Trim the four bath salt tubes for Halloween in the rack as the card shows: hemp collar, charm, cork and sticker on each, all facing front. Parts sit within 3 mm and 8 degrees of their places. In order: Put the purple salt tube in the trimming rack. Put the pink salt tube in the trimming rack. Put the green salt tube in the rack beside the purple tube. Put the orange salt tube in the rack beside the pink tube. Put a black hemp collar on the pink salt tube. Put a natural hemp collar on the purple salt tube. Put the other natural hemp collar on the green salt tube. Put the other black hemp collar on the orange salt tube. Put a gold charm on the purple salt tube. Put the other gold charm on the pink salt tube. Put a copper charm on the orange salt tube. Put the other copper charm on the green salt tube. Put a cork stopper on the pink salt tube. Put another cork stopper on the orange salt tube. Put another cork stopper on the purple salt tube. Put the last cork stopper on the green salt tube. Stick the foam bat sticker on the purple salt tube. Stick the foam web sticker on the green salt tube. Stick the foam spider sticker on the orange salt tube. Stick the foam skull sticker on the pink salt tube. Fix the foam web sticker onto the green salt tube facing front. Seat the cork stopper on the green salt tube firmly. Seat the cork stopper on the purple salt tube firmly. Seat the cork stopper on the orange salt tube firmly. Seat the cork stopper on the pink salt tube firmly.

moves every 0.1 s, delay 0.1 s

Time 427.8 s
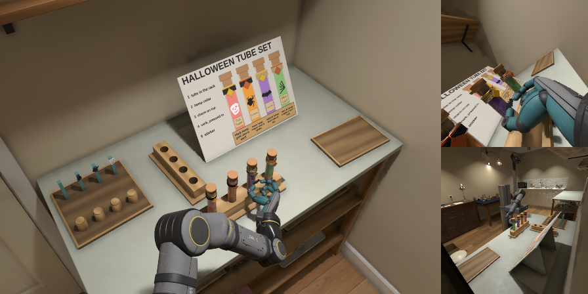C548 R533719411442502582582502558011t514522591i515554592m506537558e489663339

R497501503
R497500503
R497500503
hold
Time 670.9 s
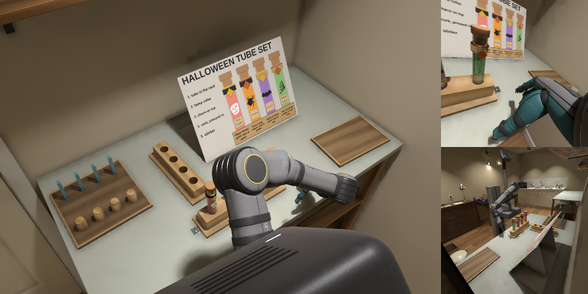C548 R567724411463592509527501596056t512494604i513588604m505536563e517641359

R514506510496490478500i500504497
R514506509497490478500
R514506509497490478500i499503498
R512505509498490479500i499503498e487515504
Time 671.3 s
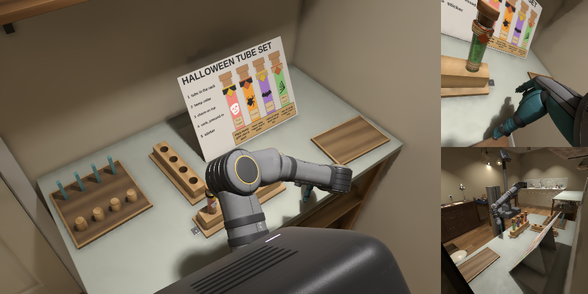C548 R572726414484599502517501599056t512494604i513588604m505536563e514645360

R511505508498491479500i500503498
R512506507499491480500i500503498
R511506506499492480500i500503498
R510506506499492481500i500503498
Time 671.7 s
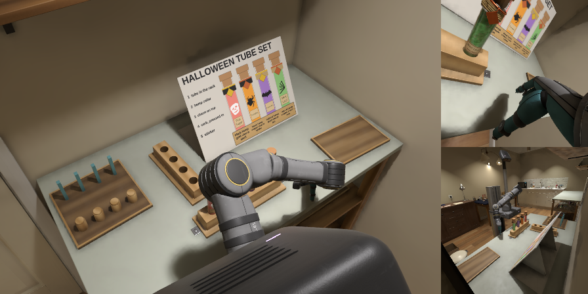C548 R577728416506600500507500600056t512494604i512588604m505536563e510649361

R509507505499492481500i500503498
R508507505500492482500i500503498
R508508504500493482500i500504498
R508507504501494483500i501504498
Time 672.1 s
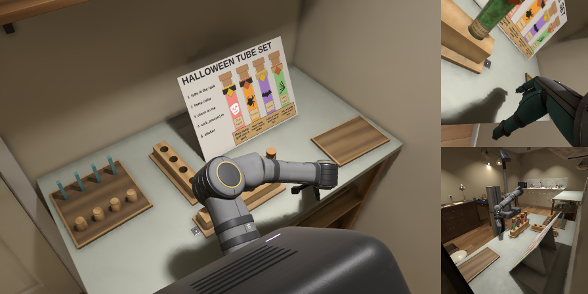C548 R580730418525597500499500600056t512494604i512588604m505536563e506653362

R508507504501494484500i501504498e487522502
R508507504501494485500i501504498
R508507504501494485500i500503498
R508507503501494486500i500503498
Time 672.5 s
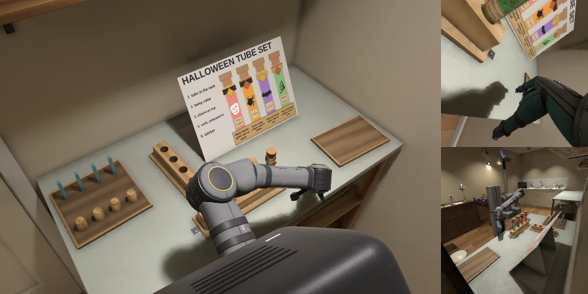C548 R583732419541591503492500600056t512494604i513588604m505536563e502659362

R508506502502495486500i500503498
R507505502502495487500i500504498
R505503502502496490500
R503502501i499504497
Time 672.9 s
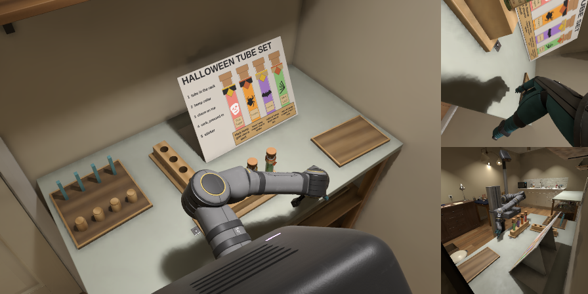C548 R586734420552585507487500599056t512494604i513588604m505536563e499665363

Ri499503498
R500500500500500499500i499503498
R500500500i500503498
Ri500503498
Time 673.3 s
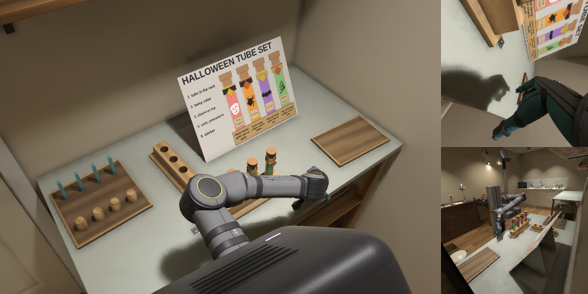C548 R587734420558581509484500599056t512494604i512588604m505536563e498668362

Ri500503498
R500501500i500503498
R500503501i501504498
R499505501i501504498
R499507500i501504498
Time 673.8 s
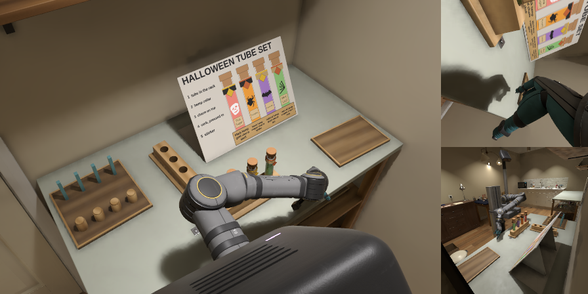C548 R587735420558581509484500599056t512494604i513588604m505536563e498668362

R498508500i500504498
R498509500i500503498
R497508500i500503498
R497508500i500503498
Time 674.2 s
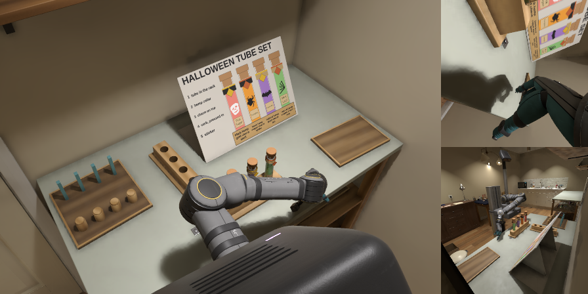C548 R586737420558581509484500599056t512494604i513588604m505536563e498670363

R496506500i500503498
R496505500i500504498
R496504500i500504498
R497503500500500502500
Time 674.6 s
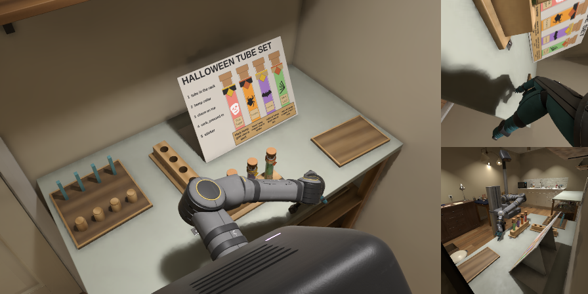C548 R585739420558581509484500599056t512494604i513588604m505536563e498671362

R498502500499500505500i499503498
R499501500499500508500i499503498e510492505
R499500500498500513500i500503498
R500499500497500517500i500503498
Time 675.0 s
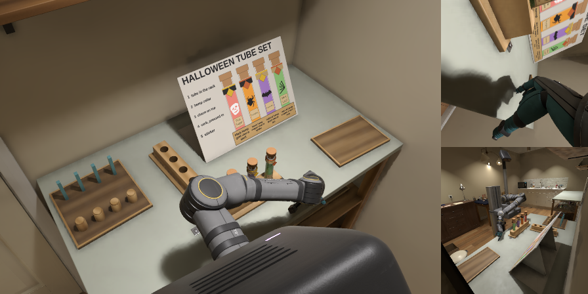C548 R584740420554584509484500599056t512494604i512588604m505536563e499670363

R501498500496500521500i500503498
R502498500496500522500i500503498
R502498500496500523500i500502499e535484510
R502498500497500523500i500499501
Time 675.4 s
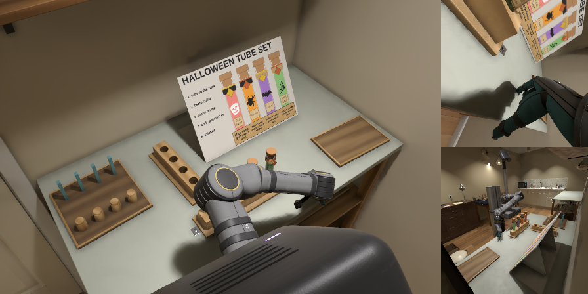C548 R584740420536593505484500599056t512494604i512588604m505536563e506664366

R502498500497500524500i500498501
R503498500497500523500
R502498501496500523500
R502499500496500523500i500499500
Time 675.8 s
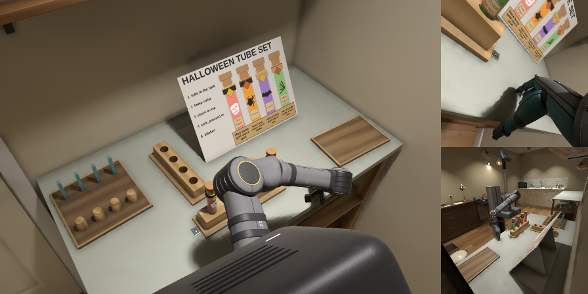C548 R584740420513599502484500599055t512494604i512586605m505536563e517660368

R502499500496500523500
R502499500497500524500i501499500
R502499500497500524500
R502500500497500524500
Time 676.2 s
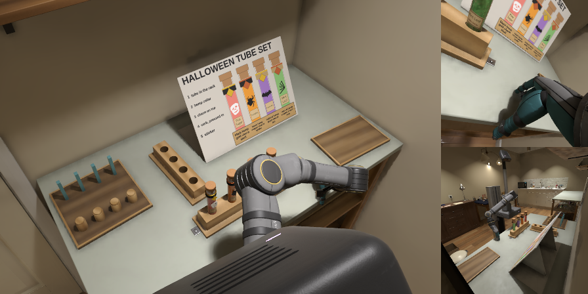C548 R584740420492600498484500599054t512494604i512585605m505536563e528660370

R502501500496500523500
R502501500496500523500
R501500500497500518500
Ri500501500
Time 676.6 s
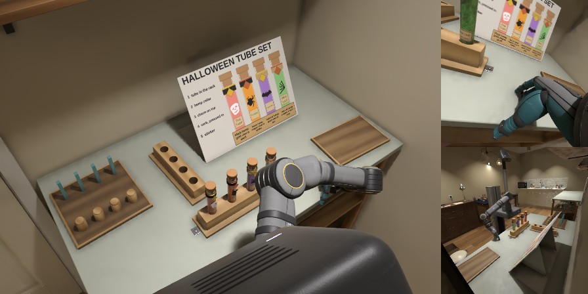C548 R583740420465594494484500599054t512494604i513584605m505536563e540663370

hold
R500500500500500502500
hold
hold
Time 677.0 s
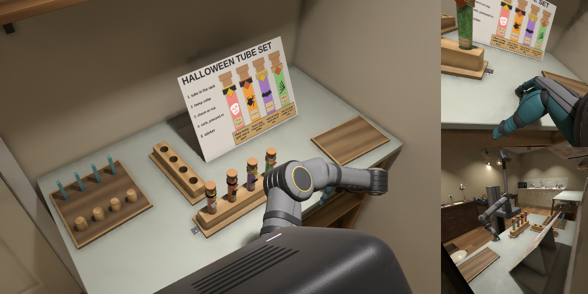C548 R583740420458591493484500599055t512494604i513586605m505536563e544665370

Ri499499500
hold
hold
Ri500499500
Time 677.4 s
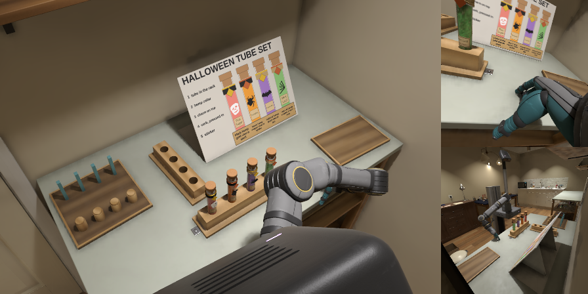C548 R584740420458591493484500599054t512494604i512585605m505536563e545665370

hold
Ri500498500
Ri500498500
Ri500497501
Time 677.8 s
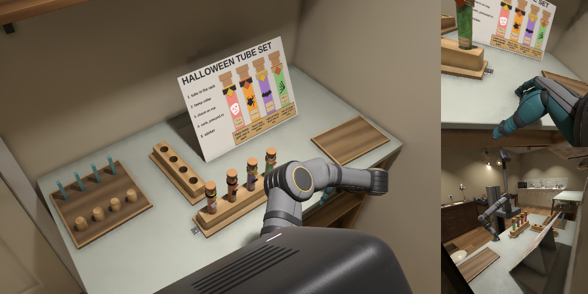C548 R584740420458591493484500599053t512494604i512583605m505536563e545665370

Ri500497501
Ri500497501
Ri501497501
Ri501497501
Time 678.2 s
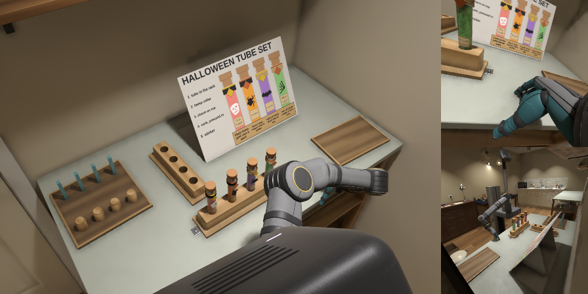C548 R584740420458591493484500599052t512494604i512580606m505536563e545665370

hold
hold
Ri500499500
hold
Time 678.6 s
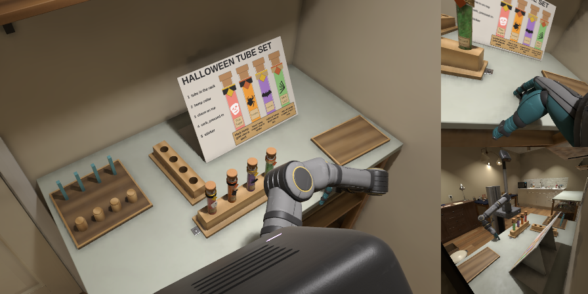C548 R584740420458591493484500599051t512493604i513578607m505536563e545665370

Ri499500499
R500500500499500504500i499501499
R501500501499500509500
R502501501498500515500i500501500
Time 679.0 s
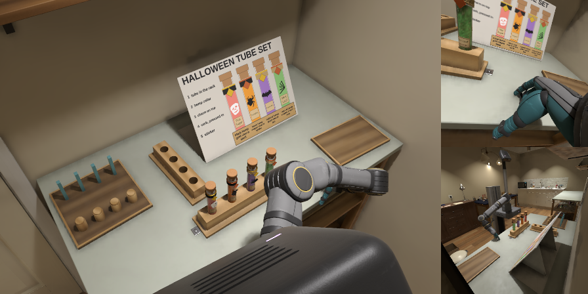C548 R583740420458590493484500599051t512493604i513578606m505536563e545665370

R503502501497500519500
R503502500497500522500i500499501
R503503500496500523500i500498501
R502503500497500522500
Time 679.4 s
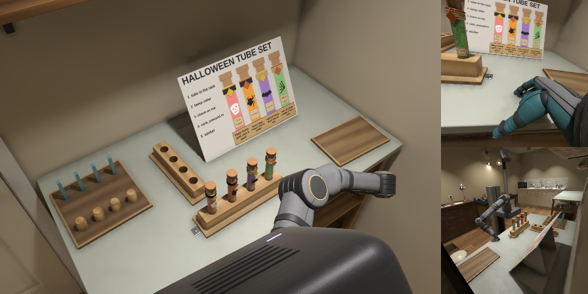C548 R584740420441580490484500599052t512493604i513580606m505536563e553670369

R502502500497500520500
R501502499498500515500
hold
Ri499500499
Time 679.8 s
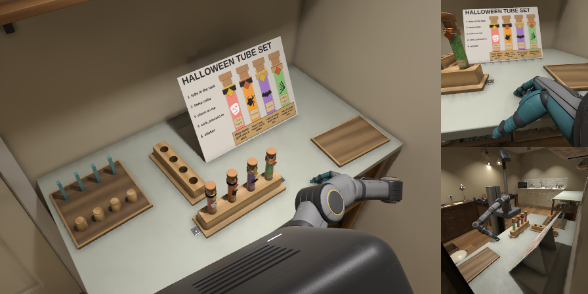C548 R584740420427567488484500599051t512493604i513579607m505536563e563677365

R499500500i499501499
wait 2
Ri500501500
hold
Ri500499500
R499501501
hold
Ri500498501
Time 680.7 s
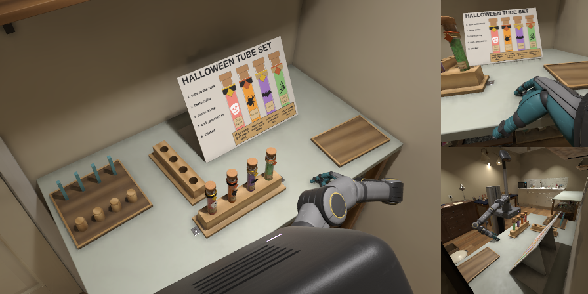C548 R584740420425565488484500599052t512494604i513579606m505536563e565679364

hold
Ri499498501
R499501500499500500500i499498500
hold
R499500500i499499500
R498499500i499500500
R497498500500500498500
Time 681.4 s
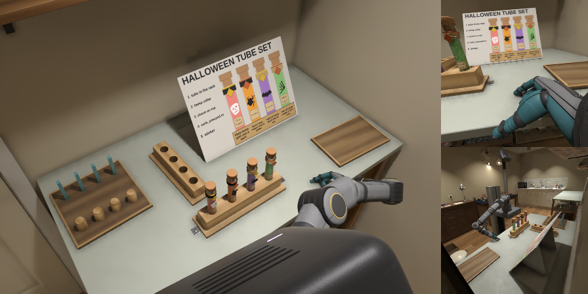C548 R584740420424564488484499599051t512494604i513578606m505536563e565679364

R496497500500500494500
R494495499501500490500
R492493499502500485500i499501499
R490491499503500481500i500505499e462472514
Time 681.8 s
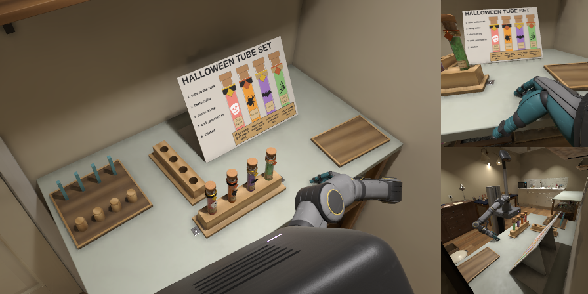C548 R583740420427568488484500599051t512494604i513579606m505536563e562676365

R490491498503500478500i500506499
R490492498503499479500
R493494498502499484500i500502500
hold
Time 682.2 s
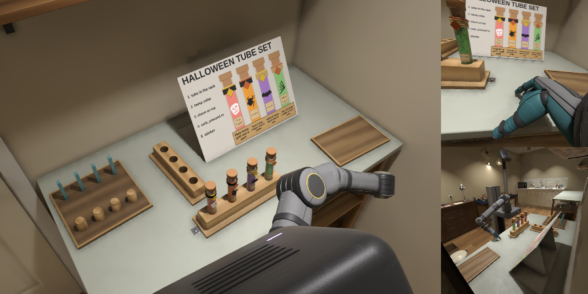C548 R581738419442581491485500599054t512494604i512584605m505536563e550668369

hold
hold
hold
R499499501500500499500
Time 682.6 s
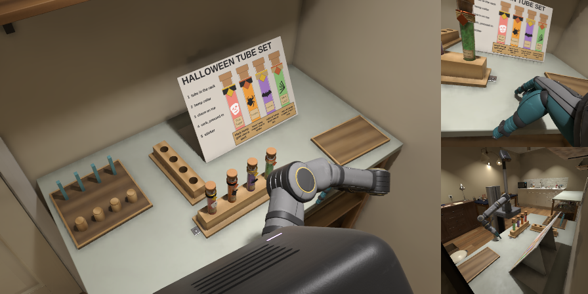C548 R581737419449586491484500599053t512494604i512583606m505536563e546665370

R500500504502500495500t500505499i500497498
R502500509503499491500t500509495i500491491
R504500513505499485500t500512489i500490490
R505500517506498481500t500511487i500490487
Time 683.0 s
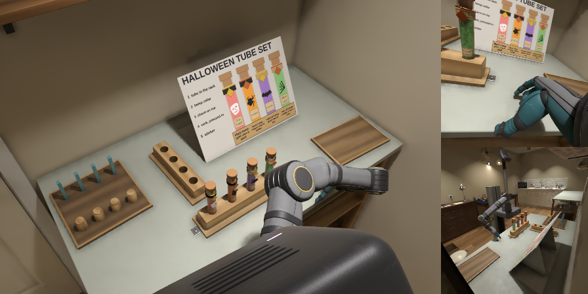C548 R581737420454588493483499599043t513501603i512575602m505536563e545665370

R505500518508498478500t501510490i501491492
R506501518508498477500t501510494i501490495
R506502518508498476500t500505499i500501499
R506502517507498477500t500504499i500497499m500500498
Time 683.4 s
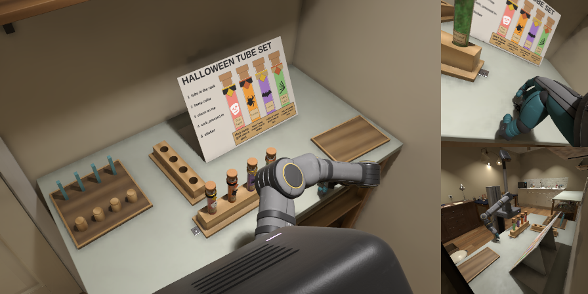C548 R583738426474596499481496598024t513513591i513564591m505536563e540663371

R504502516507498479500t500504500i500497500m500501500
R504501513506499483500t501503499
R502500509504499488500m500500501
Rt500498500
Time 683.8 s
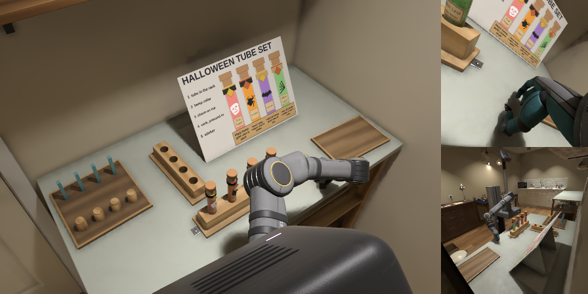C548 R586739431494600506478493597020t514517591i514562591m505537562e534662371

Rt499500500i500498500m500500499
Rt500499500i500499500m499500500
Ri500498500m500500499
Rt501501500i500501500m500500501
R500500500500501500500t500503500i500497500
R499501500500506500500t500505500e493501500
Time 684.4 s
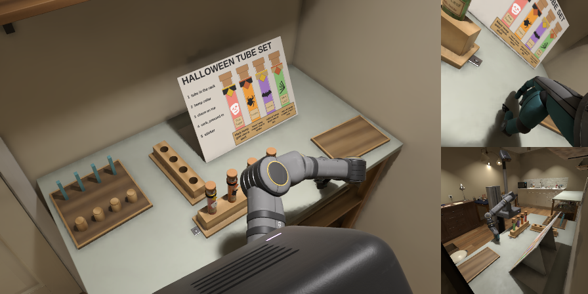C548 R586739432499600507477493597019t514517590i514560591m505537562e532662371

R499501500500513500500t500501500i500499500
R499502499500519500500t500502499i500498499m500500498
R500503499500523500500t500502500i500499500m500500499
R501504499500525500500t500501500i500498500
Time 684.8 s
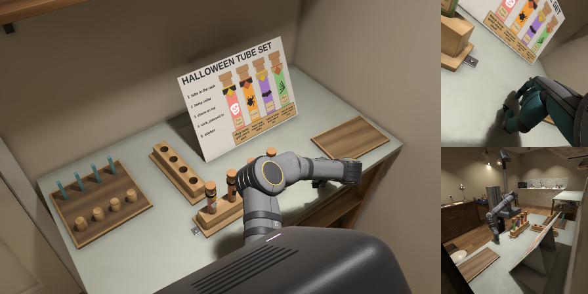C548 R586739432499600507489493599015t514520590i514558591m505537562e529662371

R501505499500525500500i500500501m500500501
R501505500500525500500t500501500i500498500e480499497
R501505500500524500500i500500501e481501498
R501505499500520500500i500500499
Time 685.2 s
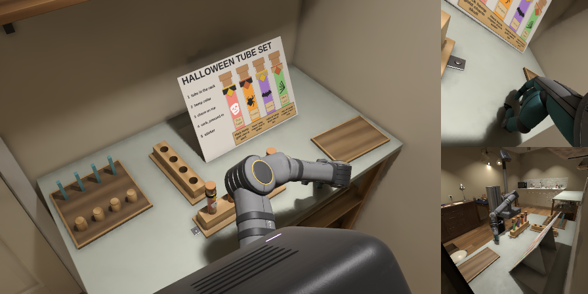C548 R586741431501600507515493599013t514521590i514556592m505537562e523661370

R501504499500516500500i500501500
hold
hold
R500500500
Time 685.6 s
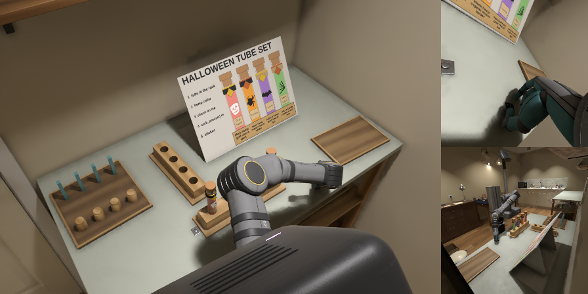C548 R587742431502600507531493595012t514522590i514557592m505537562e519661369

R500500500
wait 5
R500499500
hold
hold
R501501500500501500500
R501502500500502500500
R502504500
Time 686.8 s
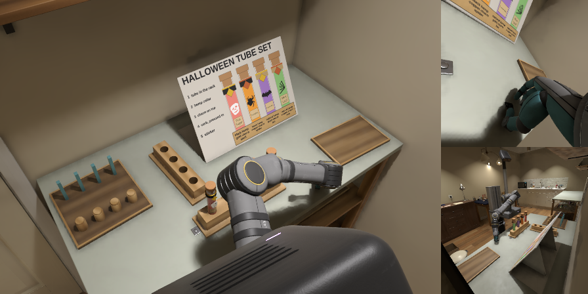C548 R587742431502600507532493594012t514522590i514557592m505537562e519661369

R501504500
R501504500500501499500
R500503500
hold
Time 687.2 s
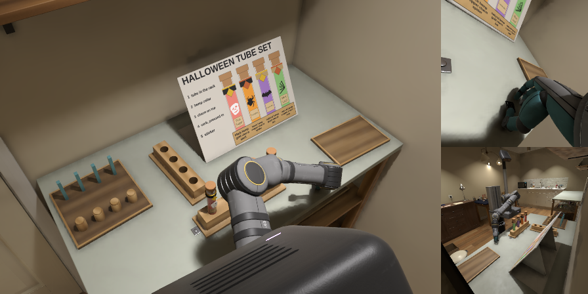C548 R587743431502600507534493594012t514522590i514557592m505537562e519662369

hold
hold
Rt500499501
R500501500
hold
Rt501499502
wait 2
Rt500504501i500495500
R499501501t500504500
Ri501495500
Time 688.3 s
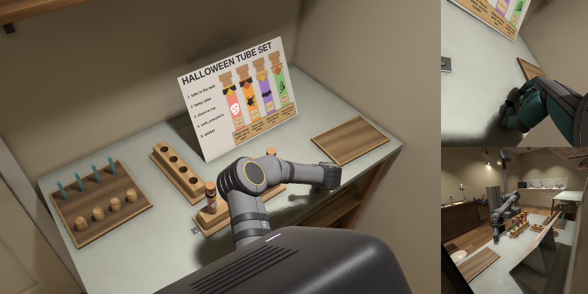C548 R588743431503600507534493594011t515523590i514557592m505537562e519662369

Ri501495500
R500500501i501495500
Rt500501501i500495500
R500500500t500502501i500495500
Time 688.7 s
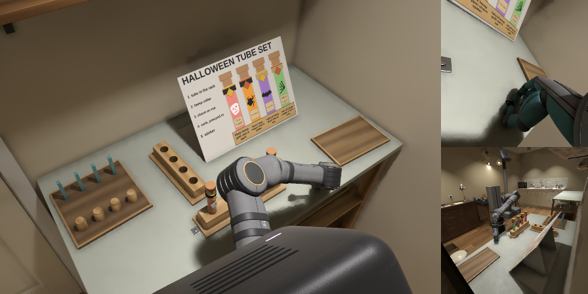C548 R587743431503600507534493594004t515527590i515550592m505537562e519662369

Rt500499500i500499499
Rt500501499i500498498m500500498
Rm500500497
Rt500503499i500496499
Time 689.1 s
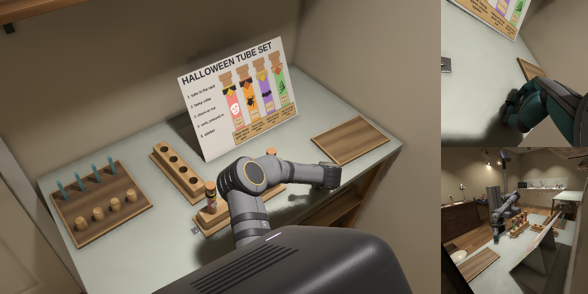C548 R587743431503600507534493594003t515527590i515549591m505537561e519661369

R500501500m500500497
Rm500500497
hold
hold
hold
R499501500
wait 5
R500500500
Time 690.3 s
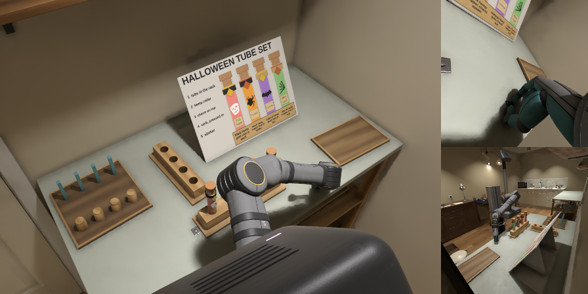C548 R587743431503600507534493594003t515527590i515548592m505537557e519661369

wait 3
R500499500
R499499500
hold
R499499500
R500498500
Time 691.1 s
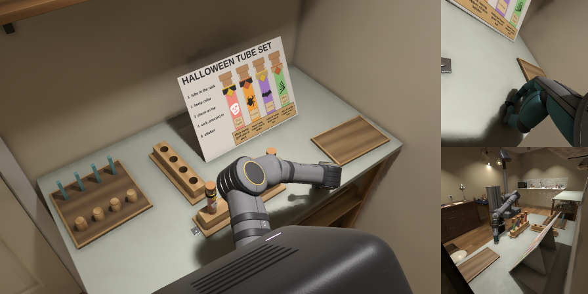C548 R587743431503600507534493594003t514527590i515548592m505537557e519661369

hold
hold
R500499500
R500498500
R499497500
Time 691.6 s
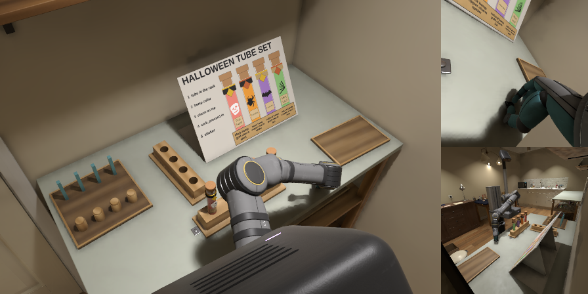C548 R587742431503600507534493594003t514527590i515548592m505537557e519661369

R499496500
R499496501
R500496501
R500495501
